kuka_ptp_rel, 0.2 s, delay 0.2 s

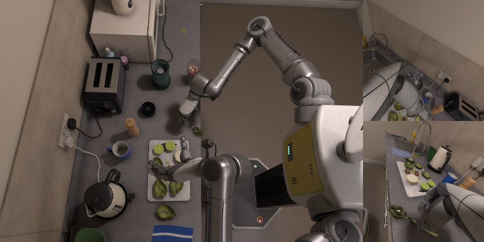R joints 23 74 -56 121 64 -33 7, 487 -291 986, -11 11 -99, 69 73 0, 28, tips 15 28 134, 25 72 135, 6 73 136, -11 43 72. L joints 94 51 -55 117 -118 91 -30, 582 -5 1443, 41 -68 -61, -72 -65 25, 104, tips 9 10 133, 25 -112 135, 6 -113 135, -11 -113 131. Torso joints 935. Camera 564 184 2219, -3 -35 -94, -100 -2 4

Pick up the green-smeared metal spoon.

R: PTP_REL {A1 0.11, A2 -0.56, A3 -0.57, A4 -0.99, A5 0.70, A6 0.43, A7 -1.53}
R: GRIP(27.5)
